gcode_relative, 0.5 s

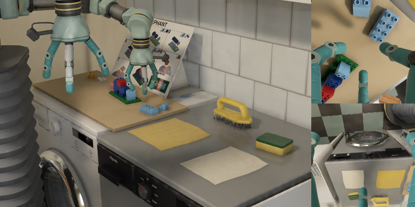R 400 -377 318, 0 0 -100, 0 100 0, 142, tips 0 -82 147, 71 41 147, -71 41 147. L 566 219 92, -1 -2 -100, 13 -99 2, 61, tips 0 39 146, 34 -20 147, -33 -19 147. Base. Camera 554 -1562 664, 3 94 -34, 100 -4 -3

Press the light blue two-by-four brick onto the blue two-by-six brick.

T2 G91 G1 X14.4 Y-29.0 Z-9.0 A1.0 B0.0 C-33.2 S61.3
